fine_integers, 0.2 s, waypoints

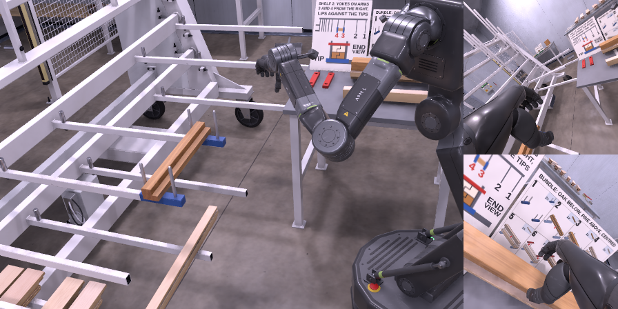R 523 -536 157, 0 0 -100, 51 -86 0, 70, tips 15 4 124, 23 89 125, 6 89 125, -9 40 66, -21 39 59. L 433 313 350, 31 -14 -94, -84 42 -34, 60, tips 15 -9 124, 21 -84 125, 4 -84 125, -12 -85 122, -27 -87 109. Base. Camera -728 1330 1076, 69 -48 -54, -62 -77 -10
52340,-53555,15670,30281,8269,9,6955,1539,444,12413,2336,8890,12504,613,8907,12499,-947,3970,6576,-2150,3908,5950,43308,31280,34960,-15431,24728,-4257,5959,1510,-939,12427,2071,-8395,12545,414,-8401,12505,-1237,-8468,12174,-2726,-8696,10939,0,0,0

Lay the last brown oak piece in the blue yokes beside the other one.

52191,-53717,12227,30283,8266,19,6980,1542,432,12411,2333,8906,12503,660,8979,12497,-950,3972,6588,-2094,3937,5867,43332,31264,34948,-15426,24727,-4240,5959,1510,-939,12427,2071,-8394,12545,414,-8401,12505,-1237,-8467,12174,-2726,-8695,10939,1,8,-1
